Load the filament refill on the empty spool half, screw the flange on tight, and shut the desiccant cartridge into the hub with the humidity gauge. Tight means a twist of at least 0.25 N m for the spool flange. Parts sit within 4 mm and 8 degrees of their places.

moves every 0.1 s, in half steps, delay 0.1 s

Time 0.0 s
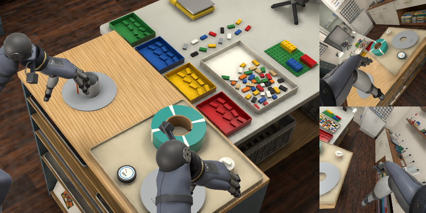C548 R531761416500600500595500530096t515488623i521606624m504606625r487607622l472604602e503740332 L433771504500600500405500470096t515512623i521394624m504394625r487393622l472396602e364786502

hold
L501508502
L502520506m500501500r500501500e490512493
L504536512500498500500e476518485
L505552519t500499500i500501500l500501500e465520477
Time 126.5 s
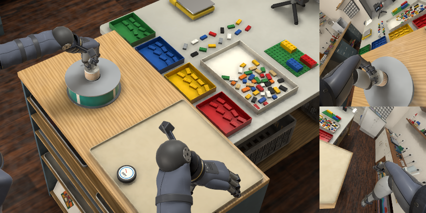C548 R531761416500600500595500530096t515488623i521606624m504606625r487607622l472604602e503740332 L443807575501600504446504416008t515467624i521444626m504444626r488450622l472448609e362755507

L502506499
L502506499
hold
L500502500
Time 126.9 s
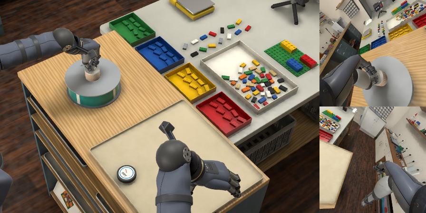C548 R531761416500600500595500530096t515488623i521606624m504606625r487607622l472604602e503740332 L443809575501600504446504416008t515467624i521444626m504444626r488450622l472448609e363755507

hold
hold
hold
L500502497
L500504497
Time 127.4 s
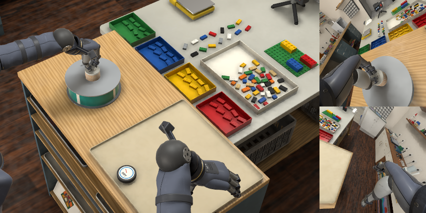C548 R531761416500600500595500530096t515488623i521606624m504606625r487607622l472604602e503740332 L443809575501600504446504416008t515467624i521444626m504444626r488450622l472448609e363755507

L499508498
L499512498
L499516498
L502518499i499507497m501505498
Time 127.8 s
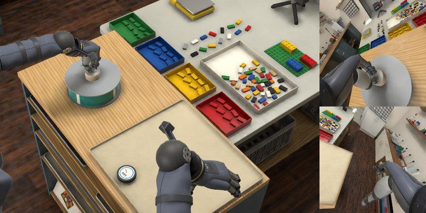C548 R531761416500600500595500530096t515488623i521606624m504606625r487607622l472604602e503740332 L443811575501600504446504416008t515467624i521444626m504444626r488450622l472448609e363755507

L502516499
L499516498
L499514498t501489497i500507498r500502500l500501500
L500514500
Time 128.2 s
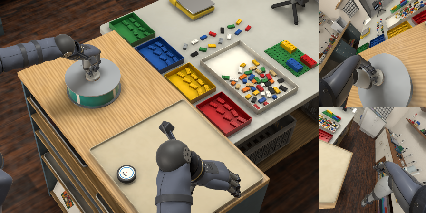C548 R531761416500600500595500530096t515488623i521606624m504606625r487607622l472604602e503740332 L443815575501600504446504416005t516466624i521446625m504446625r488450622l472448609e363755507

L500510500t501490497
L500506500i499508497
L502502499
hold
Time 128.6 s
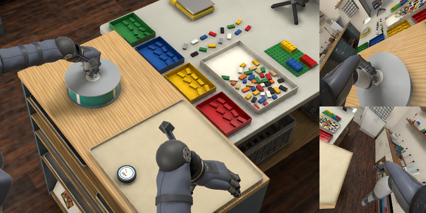C548 R531761416500600500595500530096t515488623i521606624m504606625r487607622l472604602e503740332 L443817575501600504446504416002t516464624i521447625m505446625r488452622l472449609e364756508

hold
Lt501491497m500503499l500501500
Lt501493498i500505498
Lt500498500i500502500m500501500
Lt500501500i500499500m500499500r500499500l500498500
Lt500502500i500498500m500497500r500497500l500497500
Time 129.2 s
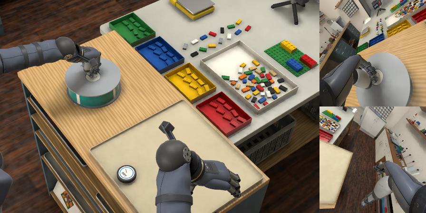C548 R531761416500600500595500530096t515488623i521606624m504606625r487607622l472604602e503740332 L443817575501600504446504416002t516464624i521447625m504447625r488452622l472450609e364756508

Lt500503500i500497500m500496500r500496500l500495500
Lt500504500i500496500m500495500r500495500l500495500
Lt500512500i500485500m500487500r500485500l500485500
Lt500509500m500488500l500486500
